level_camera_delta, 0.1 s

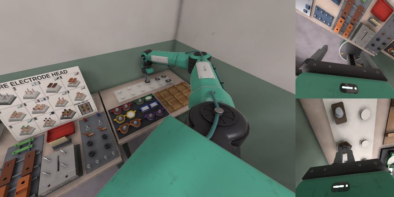R -2 547 760, 1 100 0, 49 0 -87, 14. L -483 291 5, 0 100 0, 65 0 76, 110. Base. Head -49 45. Camera 582, 0 71 70, 100 0 0

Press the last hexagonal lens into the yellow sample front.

R495477481501497500486 L500500500500500500500 B500500500
